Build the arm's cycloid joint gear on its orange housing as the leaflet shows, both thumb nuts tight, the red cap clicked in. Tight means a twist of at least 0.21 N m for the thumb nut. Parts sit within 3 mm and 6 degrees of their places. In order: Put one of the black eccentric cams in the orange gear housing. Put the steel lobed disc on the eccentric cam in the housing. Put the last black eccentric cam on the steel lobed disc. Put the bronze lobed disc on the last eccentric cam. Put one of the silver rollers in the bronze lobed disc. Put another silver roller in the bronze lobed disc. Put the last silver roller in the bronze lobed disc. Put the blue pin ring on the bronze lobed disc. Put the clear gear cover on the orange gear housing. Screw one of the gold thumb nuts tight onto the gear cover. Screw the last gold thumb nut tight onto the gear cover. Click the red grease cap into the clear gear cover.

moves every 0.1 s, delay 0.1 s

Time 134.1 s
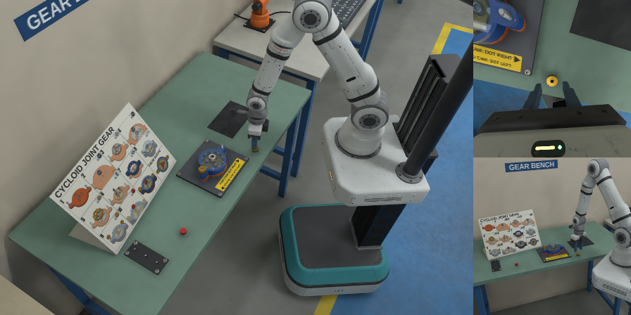C552 R520791497499600501515499599042e553644491

hold
hold
R500507501500482500500
R500515501500465500500
R500519501500463500500
R501519501500471500500
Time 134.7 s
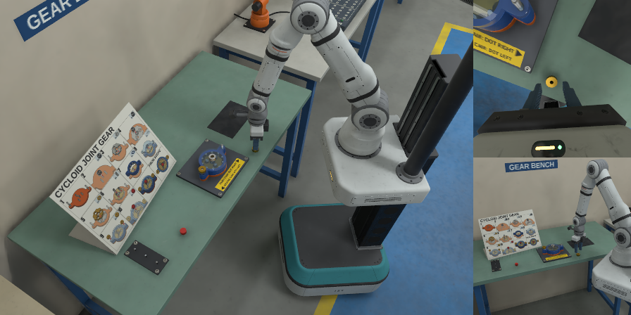C552 R520795497499600501484499599042e548648492

R502516500500483500500
R501512500
R500507500
R500503500500500500460
R500500500500500500460
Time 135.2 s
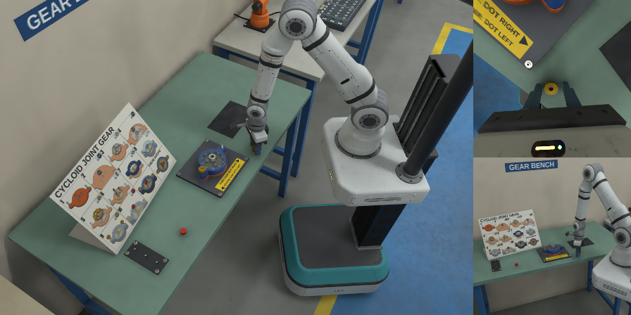C552 R520801497499600500464499593042e544652493

R500500500500500500461
hold
hold
hold
R500498500
R500490500
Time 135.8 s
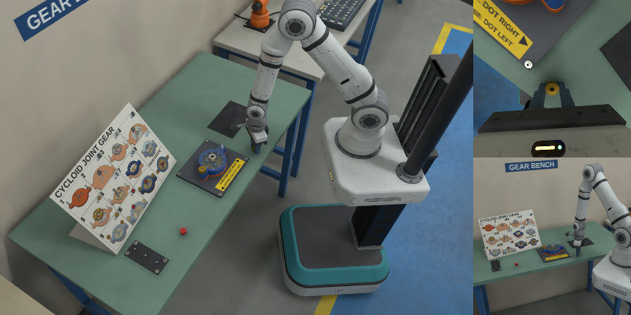C552 R520801497499600500464499593027e544652493

R501481500
R501474500
R501473500
R500482500
hold
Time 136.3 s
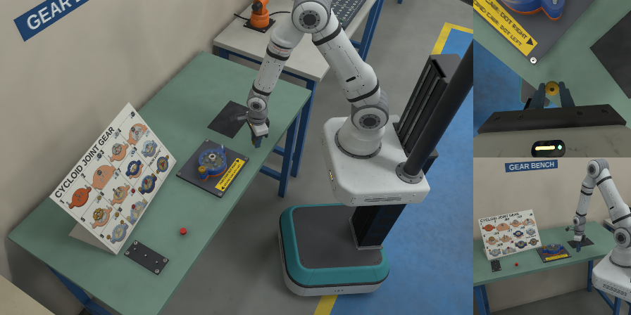C552 R520791497499600500464499593027e552645492

hold
R500500500
R500497499500497500500
R498487499500481500500
R494476499500464500500
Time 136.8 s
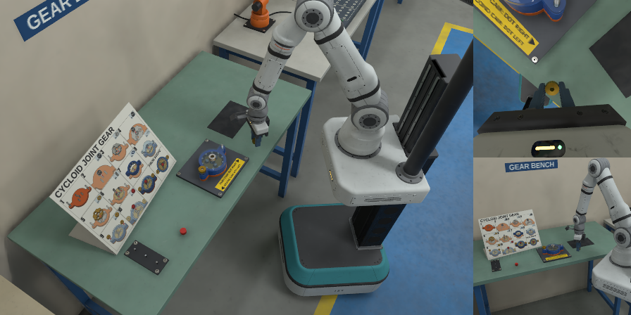C552 R520789497499600500459499591027e554644491

R488473498500455500500
R483477497500452500500
R478483496500451500500
R476488495500451500500
R476493495500451500500
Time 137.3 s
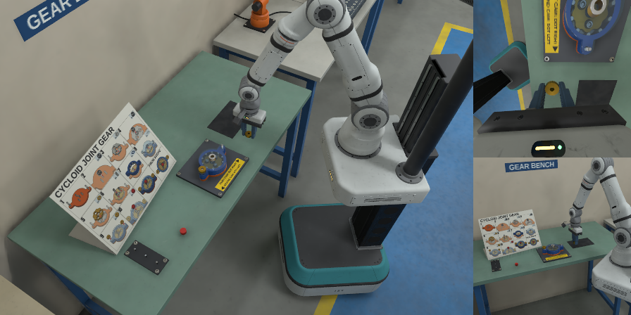C552 R512778496499600500405499531027e560639488

R475497495500451500500
R474499495500451500500
R473501494499450501500
R472501493499450501500
R472503494500451501500
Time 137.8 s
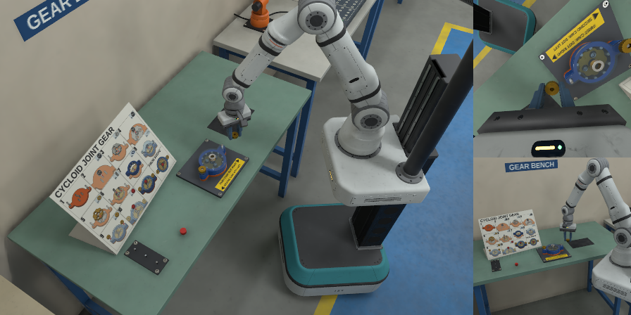C552 R499777494500600499417499445027e555643487

R473506494500454500500
R476510495500459500500
R485512497500473500500
R495511499500488501500
R500507500
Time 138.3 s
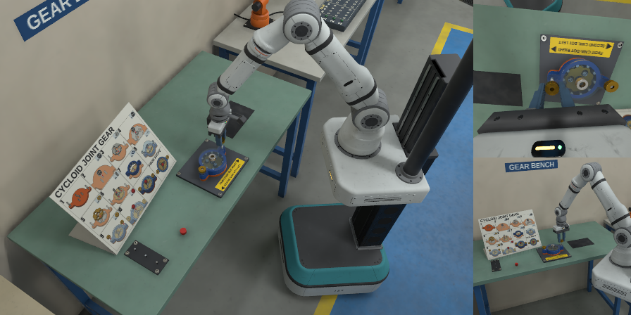C552 R487781492501600499469499405027e546649485

hold
hold
hold
R502501500
R502503500
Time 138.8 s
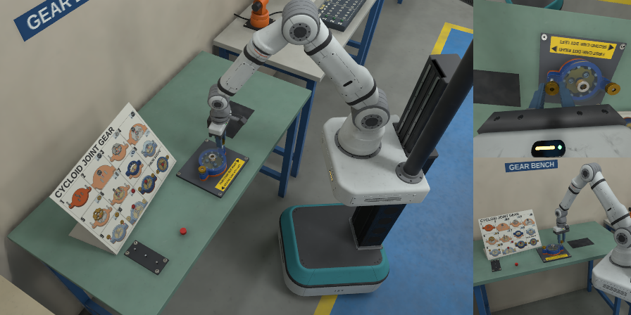C552 R487783492500600499470499405027e545650486

R501504500
R500503500
R500503500
R500503500
R500504500
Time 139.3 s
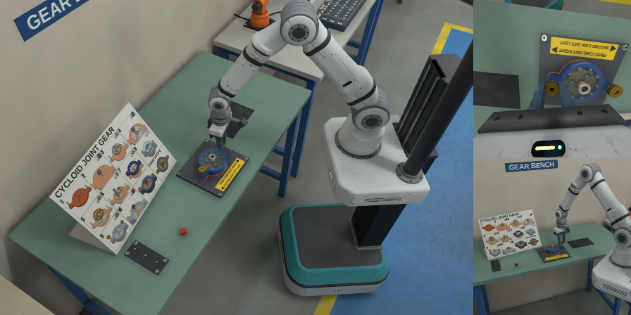C552 R488784491500600499470499405027e544651486

R500504501
R500502501
R500501501500504500500
R500502501500525500500
R500502501500547500500
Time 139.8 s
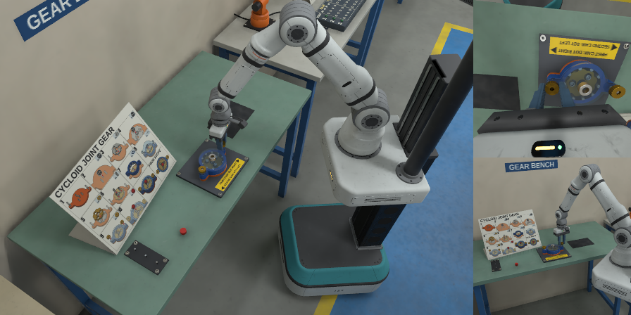C552 R488786491500600499457499410027e543652486

R500502501500559500500
R500502501500561500500
R500502501500562500500
R500502501500562500500
R500502501500562500500
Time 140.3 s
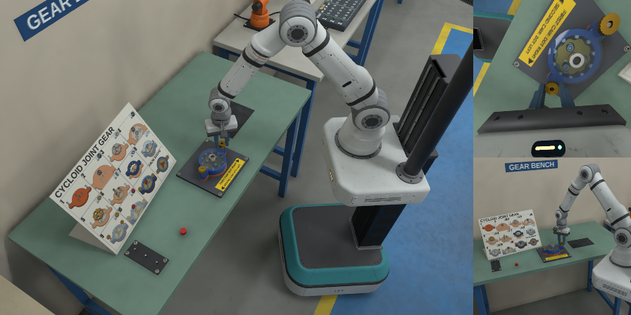C552 R488786491499600499400499496027e543652486

R500501501500562500500
R500501500500562500500
R500501500500562500500
R500501500500562500500
R500501500500562500500
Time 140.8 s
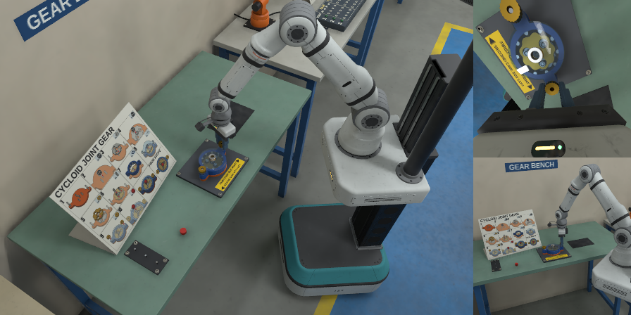C552 R488786490499600501452499588027e543652486

R500501500500562500500
R500502500500562500500
R500502500500562500500
R500502500500562500500
R500502500500562500500
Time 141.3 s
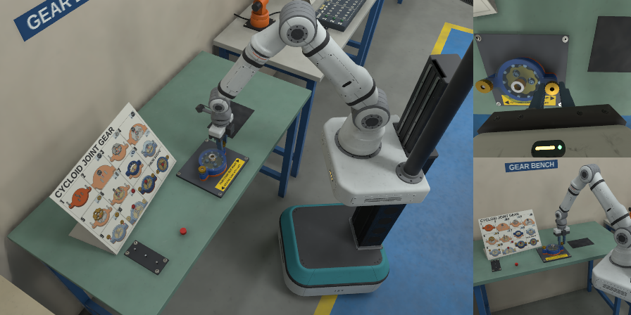C552 R487786490500600501558499581027e543652486

R500502500500562500500
R499502500500562500500
R499502500500562500500
R499502500500562500500
R499502501500561500500
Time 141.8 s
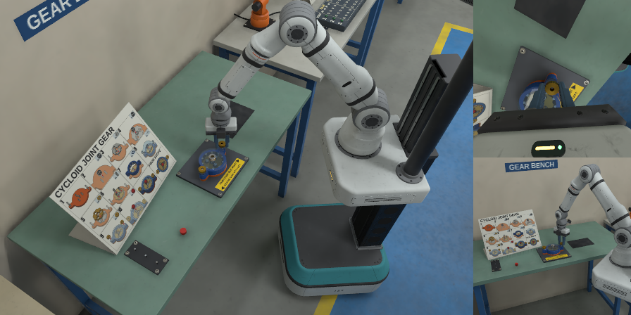C552 R487786491501600500599499484027e543652486

R499502501500561500500
R499502501500562500500
R499502501500562500500
R499501501500558500500
R500501501500537500500
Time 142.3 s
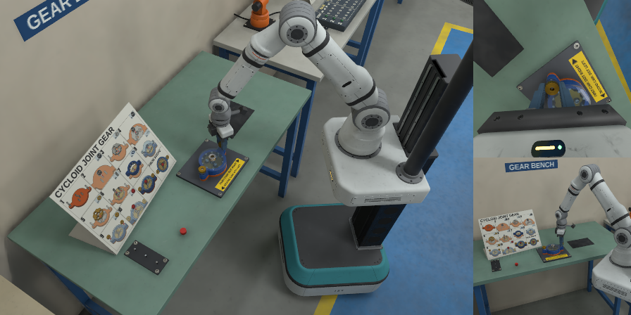C552 R487786491501600499531499405027e543652486

R500501501500515500500
hold
hold
R500502501500500500515
R500502501500500500508
hold
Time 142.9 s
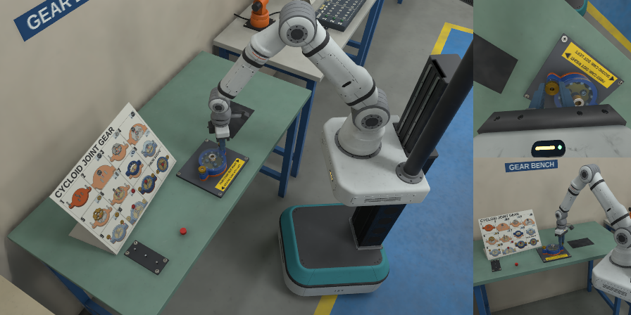C552 R487786491501600499518499402027e543652486

hold
R500499500500495500500
R500499499500475500500
R500500500500452500500
R501500500500441500500
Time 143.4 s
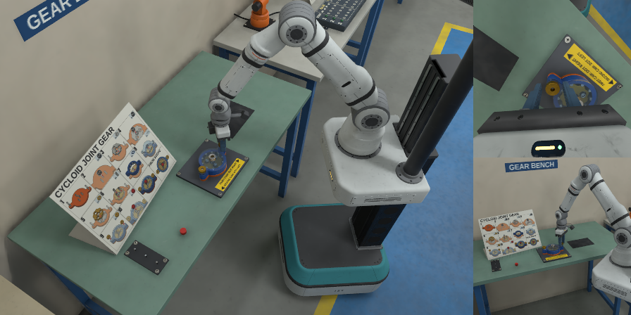C552 R487786492501600499532499405040e543652486

R501500500500439500500
R501500500500438500500
R500500500500438500500
R500500500500438500500
R500499500500438500500
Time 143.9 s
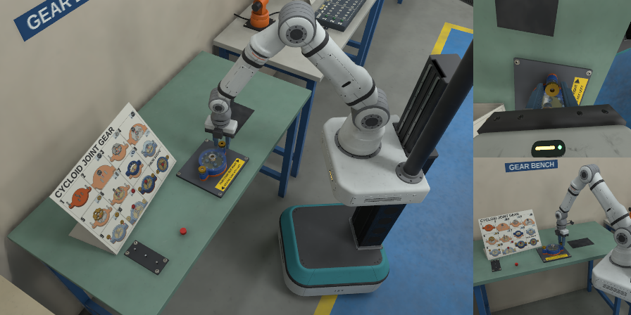C552 R487787491501600501599499486035e543652486

R500499500500438500500
R500500500500438500500
R500500500500439500500
R500500500500439500500
R500500500500438500500
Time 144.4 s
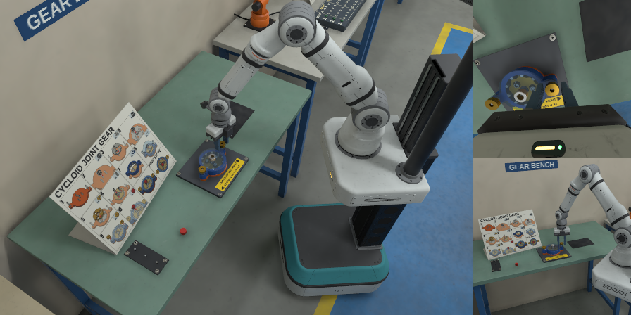C552 R487786490500600501556499583035e543652486

R500500500500438500500
R501500500500438500500
R501500500500438500500
R500499500500438500500
R500499500500438500500
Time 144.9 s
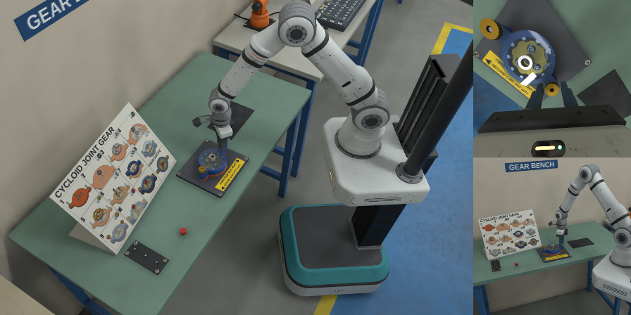C552 R488786490499600500440499580035e543652486

R500500501500438500500
R500500501500439500500
R500500500500439500500
R500500499500442500465
R500500500500463500500
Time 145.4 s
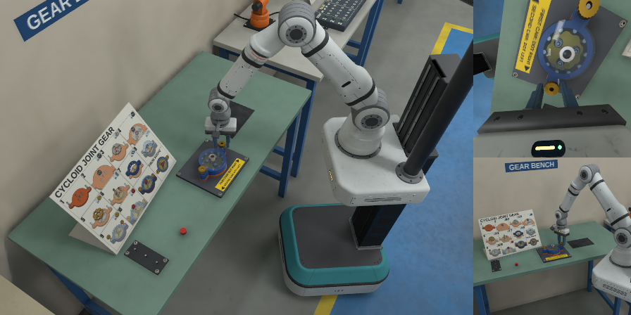C552 R488786491499600499400499492035e542652486

R500500500500486501500
hold
R500499500500500500500
hold
R500499500500505500500
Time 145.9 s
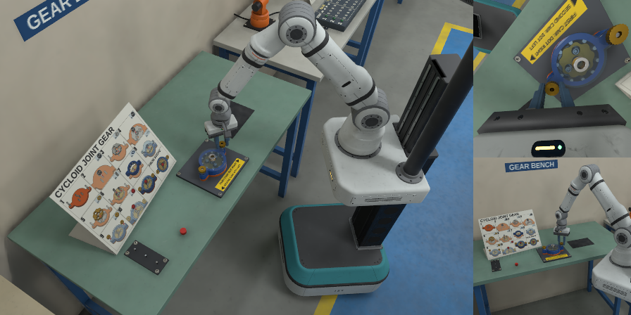C552 R488787491500600499409499460026e543652486

R500499500500525500500
R500499500500547500500
R500500499500559500500
R499500499500562500500
R499500499500562500500
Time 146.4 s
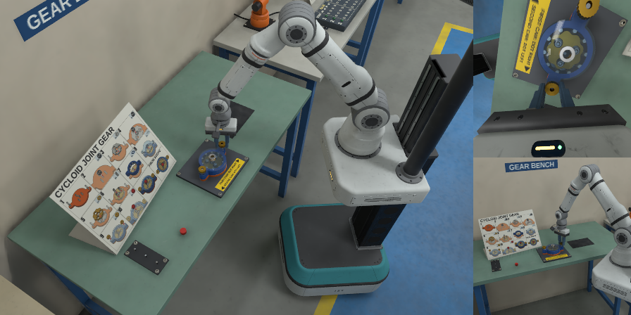C552 R488787491499600499403499526026e542652486

R499499499500562500500
R499499500500562500500
R499499500500562500500
R498499500500562500500
R498500500500562500500
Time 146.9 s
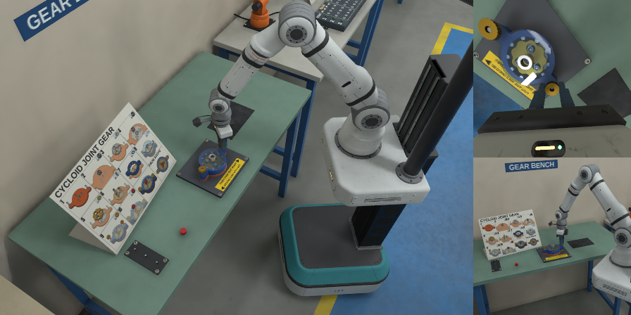C552 R488787490499600501471499596026e543652486

R498500500501562500500
R498500501501562500500
R498500501501561500500
R499500501500561501500
R499499502500562501500
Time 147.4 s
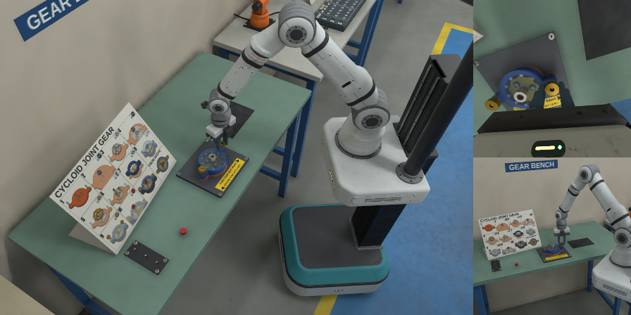C552 R487787490501600501574498568026e542652486

R499499502501562500500
R499499502501562500500
R500499502501562500500
R500499502500562500500
R500499502500562500500
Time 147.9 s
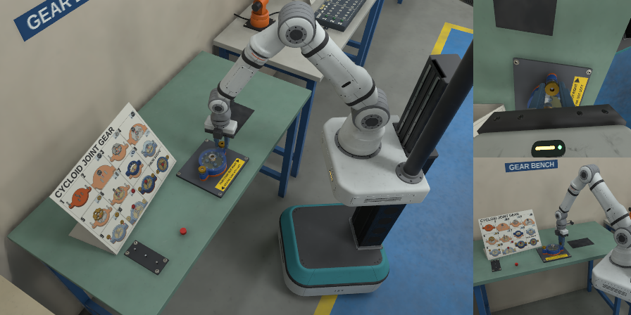C552 R487787491502600500593498463026e542652486

R500499502501562500500
R500499501501558500500
R500499501501537500500
R500499501500514500500
hold
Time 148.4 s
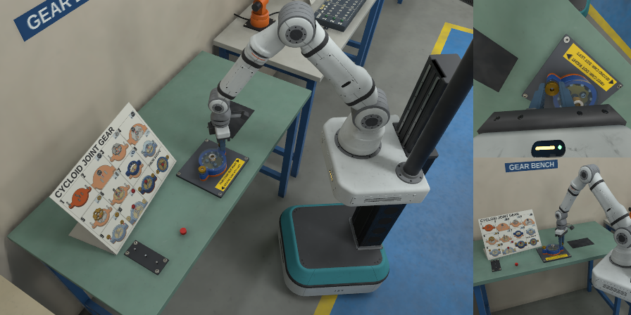C552 R487787491501600499519499402026e542652486

hold
R500499501500500500514
R500499501501500500509
hold
hold
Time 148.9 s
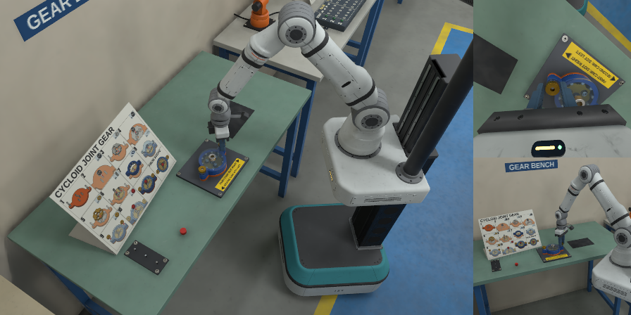C552 R487787492501600499518499402035e542652486

R501500500500495500500
R501500500500475500500
R501500500500453500500
R500500500500441500500
R499500500499438500500
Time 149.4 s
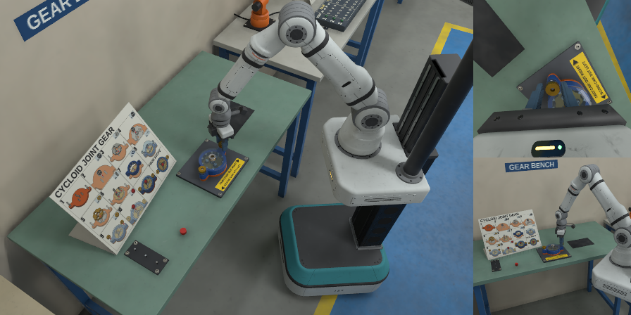C552 R487787491501600500568499427035e543652486

R500500500499438500500
R500500499500438500500
R500500499500438500500
R500500500500438500500
R500500501500438500500
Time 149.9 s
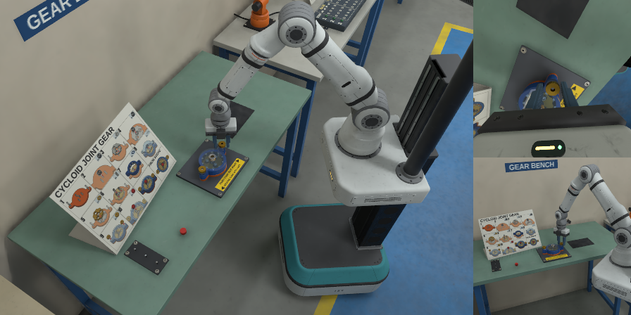C552 R486787490501600501595499530035e542652486

R500499500500438500500
R500499499500439500500
R501500500500439500500
R501500500500438500500
R500500500500438500500
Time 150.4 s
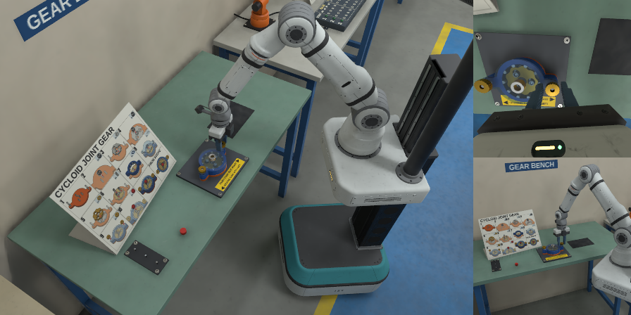C552 R487787490499600501514499599035e542652486

R499500500500438500500
R500500500500438500500
R501499500500438500500
R501499500500438500500
R500500500500438500500
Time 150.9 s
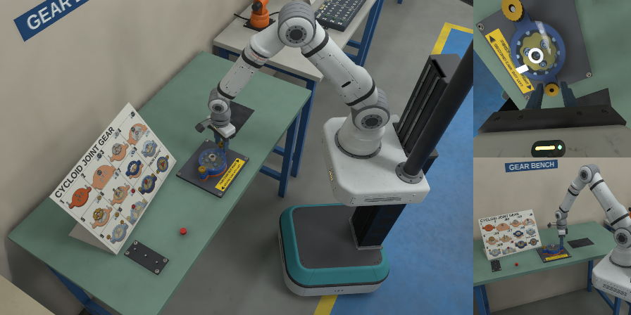C552 R488787490499600500423499564035e542652486

R500500500500439500500
R500500500500439500500
R500500500500442500465
R500500500500463500500
R500500500500486500500
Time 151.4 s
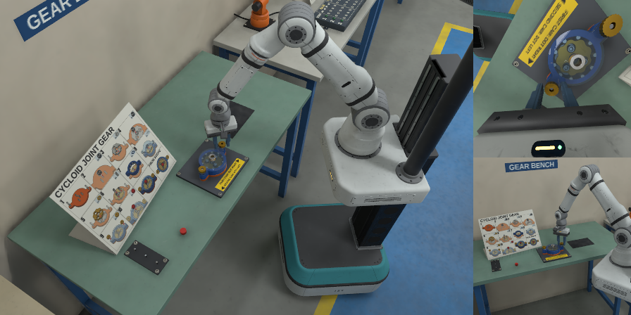C552 R488787491500600499407500464031e542652486

R499499500500498501500
R499499500500504501500
R499499500500525501500
R499499501500548500500
R499499501500560500500
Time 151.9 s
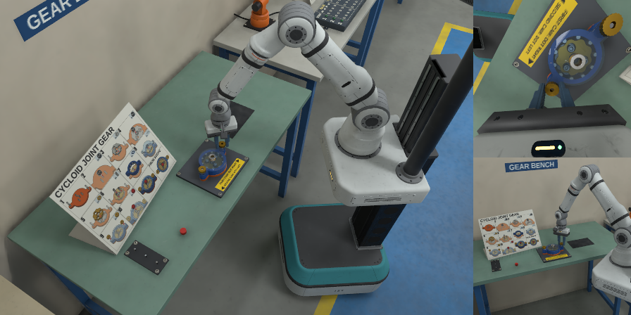C552 R488787491500600499402499482027e542652486

R499499501500562501500
R499499501501562500500
R499499501501563500500
R500499501500563500500
R500499500500562501500
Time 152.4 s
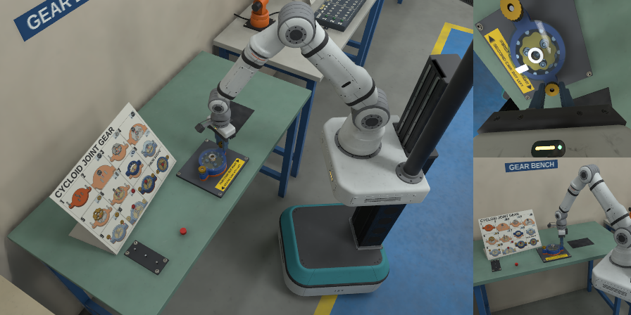C552 R488787490499600500441499581027e542652486

R500499500501562500500
R500499500500562500500
R500499500500562500500
R500499500500562500500
R499499500501562500500
